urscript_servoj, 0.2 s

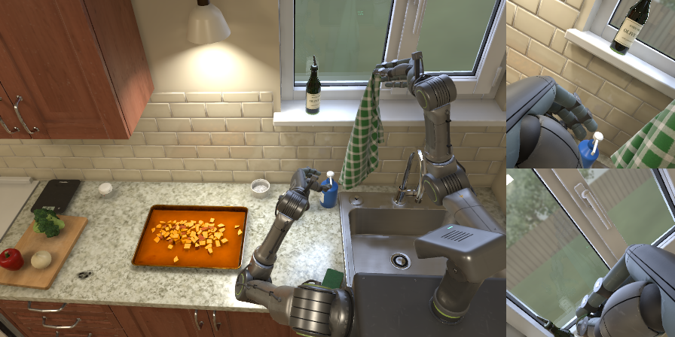R joints 89 0 95 0 -105 95, 738 63 1655, 58 74 -34, 78 -62 0, 0, tips 17 45 149, 26 61 150, 4 58 150, -15 58 144, -33 60 130. L joints 30 29 135 29 -90 90, 648 223 1270, 48 -72 -50, -83 -56 0, 50, tips 18 -22 148, 25 -90 149, 5 -90 149, -15 -90 145, -33 -93 130. Torso joints 875. Camera -384 311 2292, 73 11 -68, 9 -99 -7
servoj([1.5583, -0.0003, 1.6501, -0.0053, -1.8294, 1.6506]) # right
rq_move(255) # right
set_thumb([0.017, 0.045, 0.149]) # right
set_index([0.026, 0.061, 0.150]) # right
set_middle([0.004, 0.058, 0.150]) # right
set_ring([-0.015, 0.058, 0.144]) # right
set_little([-0.033, 0.060, 0.130]) # right
servoj([0.5211, 0.5038, 2.3508, 0.5016, -1.5737, 1.5672]) # left
rq_move(143) # left
set_thumb([0.018, -0.022, 0.148]) # left
set_index([0.025, -0.090, 0.149]) # left
set_middle([0.005, -0.090, 0.149]) # left
set_ring([-0.015, -0.090, 0.145]) # left
set_little([-0.033, -0.093, 0.130]) # left
set_torso([0.875])

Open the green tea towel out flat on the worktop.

servoj([1.5737, -0.0066, 1.6540, -0.0109, -1.8482, 1.6544]) # right
set_thumb([0.018, 0.058, 0.145]) # right
set_index([0.024, 0.052, 0.147]) # right
set_middle([0.005, 0.055, 0.148]) # right
set_little([-0.033, 0.061, 0.130]) # right
servoj([0.4978, 0.6160, 2.2510, 0.6779, -1.4078, 1.4967]) # left
set_little([-0.033, -0.092, 0.130]) # left
